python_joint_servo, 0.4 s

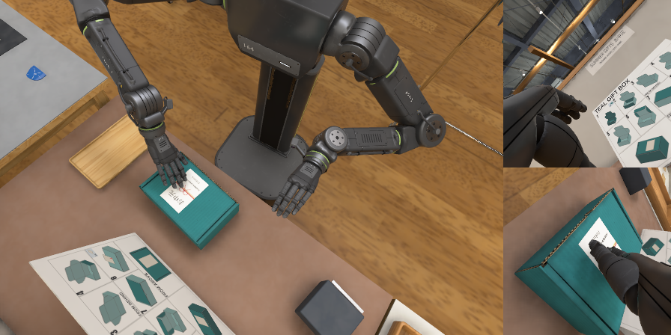R joints 106 42 -124 112 75 -37 -3, 497 -123 92, 21 -27 -94, 29 94 -20, 25, tips 47 87 62, 22 120 81, 4 129 86, -15 122 82, -34 103 72. L joints -10 58 -13 143 154 46 -109, 470 232 200, 79 -4 -61, -60 10 -79, 81, tips 12 11 103, 18 -89 104, 3 -89 105, -10 -89 102, -23 -86 87. Torso joints 701. Base. Camera 709 240 861, -39 -16 -91, -50 87 6
right.servo_j([1.843, 0.732, -2.172, 1.960, 1.317, -0.650, -0.047])
right.gripper.move(0.025)
right.move_thumb(0.047, 0.087, 0.062)
right.move_index(0.022, 0.120, 0.081)
right.move_middle(0.004, 0.129, 0.086)
right.move_ring(-0.015, 0.122, 0.082)
right.move_little(-0.034, 0.103, 0.072)
left.servo_j([-0.181, 1.016, -0.224, 2.500, 2.689, 0.803, -1.907])
left.gripper.move(0.081)
left.move_thumb(0.012, 0.011, 0.103)
left.move_index(0.018, -0.089, 0.104)
left.move_middle(0.003, -0.089, 0.105)
left.move_ring(-0.010, -0.089, 0.102)
left.move_little(-0.023, -0.086, 0.087)
torso.move(0.701)
base.move(0.000, 0.000, 0.000)

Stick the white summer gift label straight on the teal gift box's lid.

right.servo_j([1.831, 0.722, -2.177, 1.923, 1.333, -0.635, -0.076])
right.move_thumb(0.046, 0.087, 0.063)
right.move_index(0.023, 0.121, 0.081)
right.move_middle(0.004, 0.128, 0.086)
right.move_little(-0.033, 0.103, 0.071)
left.servo_j([-0.178, 1.016, -0.226, 2.497, 2.691, 0.802, -1.908])
left.move_thumb(0.013, 0.010, 0.103)
left.move_index(0.017, -0.089, 0.104)
left.move_ring(-0.010, -0.090, 0.102)
left.move_little(-0.024, -0.088, 0.086)
